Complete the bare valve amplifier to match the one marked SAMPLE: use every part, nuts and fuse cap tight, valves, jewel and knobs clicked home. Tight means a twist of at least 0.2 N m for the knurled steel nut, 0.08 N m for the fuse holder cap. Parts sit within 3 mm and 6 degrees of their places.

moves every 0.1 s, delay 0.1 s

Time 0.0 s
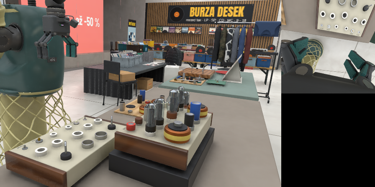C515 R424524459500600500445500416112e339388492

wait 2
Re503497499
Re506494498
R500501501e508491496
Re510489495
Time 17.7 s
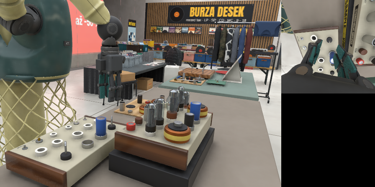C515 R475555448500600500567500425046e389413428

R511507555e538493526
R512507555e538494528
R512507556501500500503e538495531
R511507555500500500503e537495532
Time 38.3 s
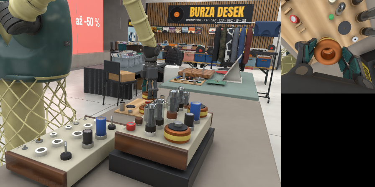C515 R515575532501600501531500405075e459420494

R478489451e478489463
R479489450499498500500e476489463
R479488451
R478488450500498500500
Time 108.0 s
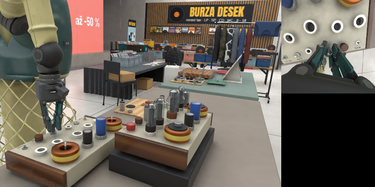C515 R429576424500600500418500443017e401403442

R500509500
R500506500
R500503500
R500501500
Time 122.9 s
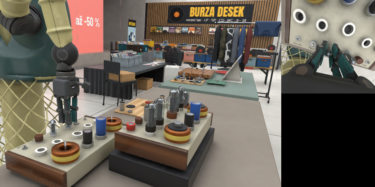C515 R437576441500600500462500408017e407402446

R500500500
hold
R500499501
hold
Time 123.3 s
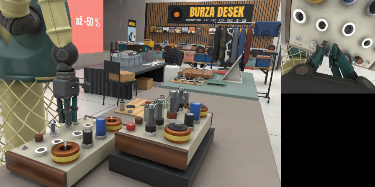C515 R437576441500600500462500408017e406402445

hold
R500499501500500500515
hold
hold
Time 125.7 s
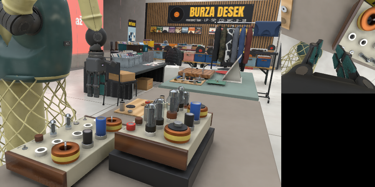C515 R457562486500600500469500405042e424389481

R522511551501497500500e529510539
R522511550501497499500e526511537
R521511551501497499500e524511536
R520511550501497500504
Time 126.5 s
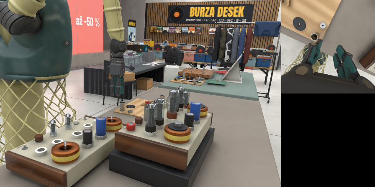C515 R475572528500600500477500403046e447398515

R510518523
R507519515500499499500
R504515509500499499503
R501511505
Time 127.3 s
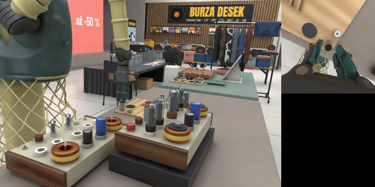C515 R480583540500600500480500402043e456408527

R500500500
hold
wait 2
R500505500
R500511500
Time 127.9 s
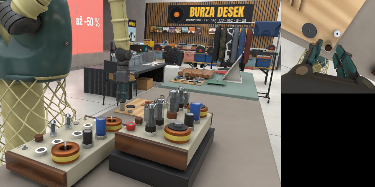C515 R480583540500600500480500402043e456408527

R500515500
R500516501
R500514501
R499512500
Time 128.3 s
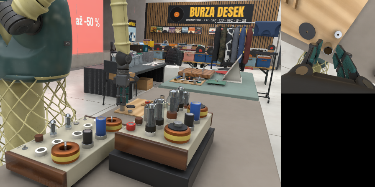C515 R481588540500600500480500402043e459413530

R500508499
R500505500
R500502500
hold
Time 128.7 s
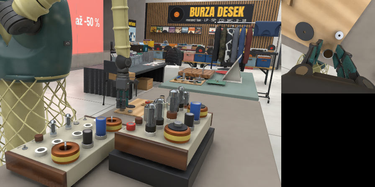C515 R481592540500600500480500402043e462416532

R500500500500500500460
R500500501500500500460
R500500501500500500460
R500500500500500500473
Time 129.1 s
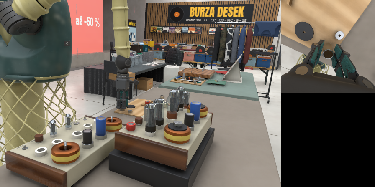C515 R481592540500600500480500402027e462416532

hold
hold
hold
hold
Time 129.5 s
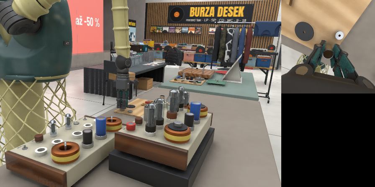C515 R481592540500600500480500402026e462416532

R500494500
R499487499
R498479496
R496474492
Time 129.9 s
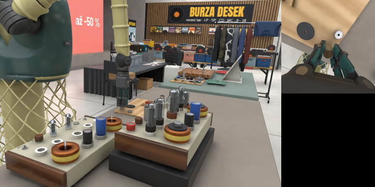C515 R480589540500600500480500402026e460414531

R492471484
R490471474e479475465
R486474464e478477458
R483479457
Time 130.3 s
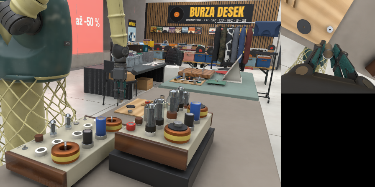C515 R477577531500600500480500402026e452403521

R481482455
R481484454
R480485453
R480486452500501500500
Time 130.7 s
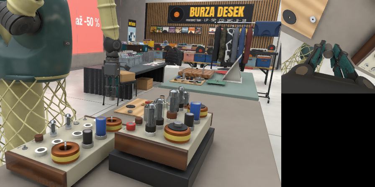C515 R468569512500600500480500402026e442395503

R480487452
R481486452e468490457
R481486452e465491456
R481486451e462492458
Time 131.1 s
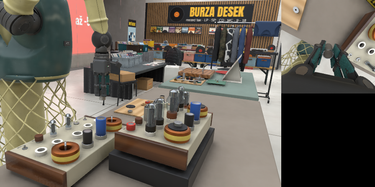C515 R459563491500600501479501402026e428390484

R481486451e458493459
R481485452e455495460
R481485452e453496463
R481486454e453498466
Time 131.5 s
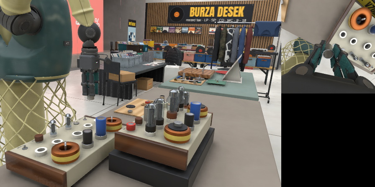C515 R450557470500600501479501402026e409388465

R482487456499501500500e454500470
R484489458e459501475
R486495463e469504480
R488501467e480506483
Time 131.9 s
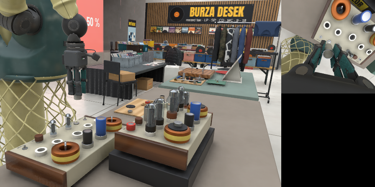C515 R442552452501600501478502402026e387388451

R490508474e492508487
R493513480e502509491
R496515488e510509495
R498514494e512507497
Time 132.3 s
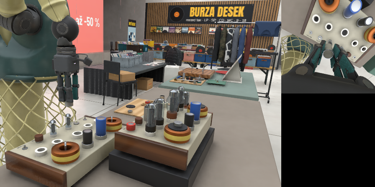C515 R437557442501600501478501402026e382391444

R499510498e512505499
R500507499e508503500
Re504502500
hold
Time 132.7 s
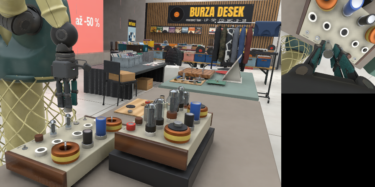C515 R437561440500600501478501402026e386394443

R500499501
hold
R500500501
R499504501
R499507501
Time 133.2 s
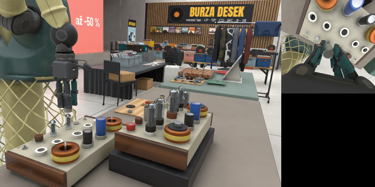C515 R437561441501600500478501402026e386394443

R500511501
R501513500
R501516500
R501517501e520510500
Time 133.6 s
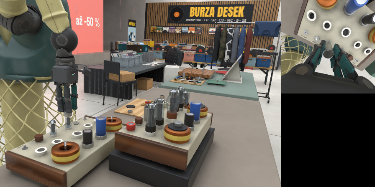C515 R437566441500600501478501402026e391396443

R500516501e520510501
R500513501e517508501
R500509500e512506501
R499506500e508504501
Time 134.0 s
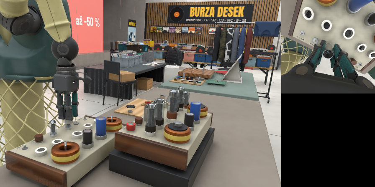C515 R437572441500600501478501402026e399400443

Re503502501
R500500501e501501501
R500500501e501501500
Re500501500
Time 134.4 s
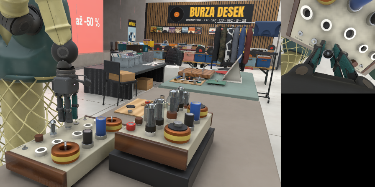C515 R437574441501600500478501402026e401401443

hold
hold
R499501500
R499504500
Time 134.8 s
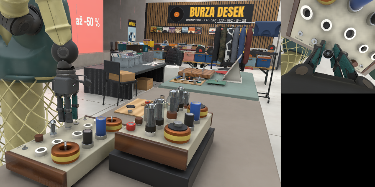C515 R437574441501600500478501402026e401402443

R500505501
R500504501
hold
R500500500
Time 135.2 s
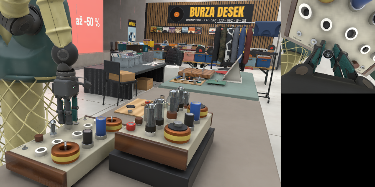C515 R437576441500600500478501402026e404403443

hold
hold
R501503501
R500505501
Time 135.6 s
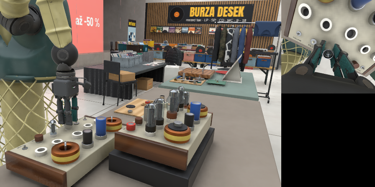C515 R437576440501600501478501402026e404403443

hold
R500501500
hold
hold
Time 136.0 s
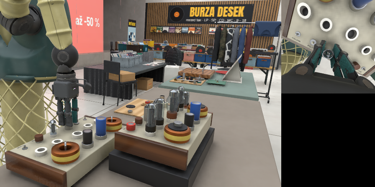C515 R437578441500600500478501402026e405404443

R500500500500500501514
hold
hold
R500500501
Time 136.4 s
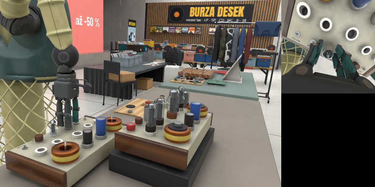C515 R437578440500600501478500402040e405404443

hold
hold
hold
R500494500e494496500
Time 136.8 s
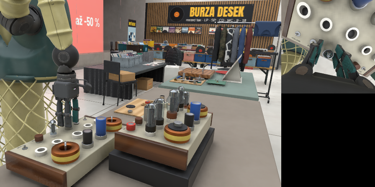C515 R437578441500600501478500402040e406404443

R500487501e486491499
R500479501e476487498
R501473502e471484499
R506468509499499500500e472481504
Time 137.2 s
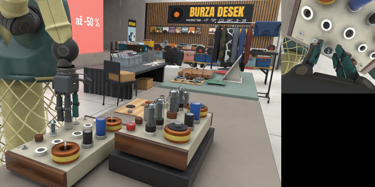C515 R437571441500600500478500402040e400401443

R512467518499498500500e479481510
R520476530500496500500e499485516
R527485540501494500500e517491520
R530496543500493500500e531497522
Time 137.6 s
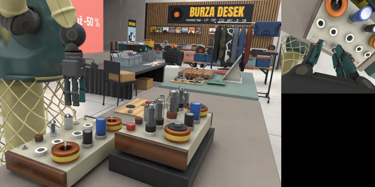C515 R444560450500600500483500402040e393393447

R531503544500494500500e537501523
R531506544501494500500
R531505544501494500504
R531505545500493500500
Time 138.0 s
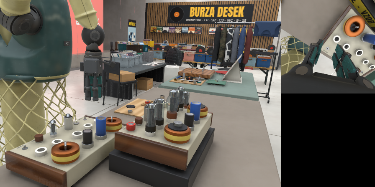C515 R457560468500600500492500400040e408392458

R530505545500493499500
R530505546501493499497e529508523
R530505545501494500500e526510519
R529505543501494500500e526510521
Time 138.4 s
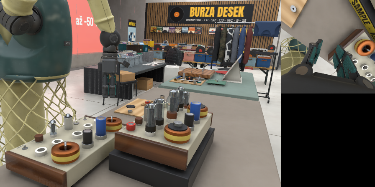C515 R471563488500600499502499400041e424394470

R530505544501494499500e526510522
R531504545501493499500
R531504545501493500500
R530505544501494500500
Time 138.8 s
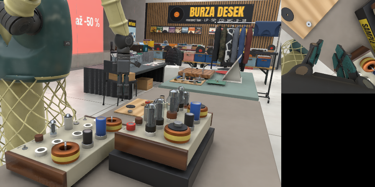C515 R484564506500600500512500401041e435399480

R530506544500494499504
R531506545500494499500e523515523
R531505545500493499500
R530505543501493500500
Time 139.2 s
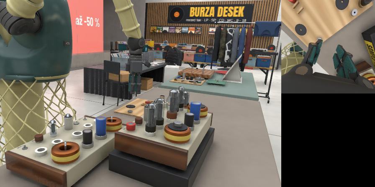C515 R498567525500600499520499402045e446405491

R530505543501494500500
R531505543501494499500
R530505544500493499500e519520521
R530505545500493499503
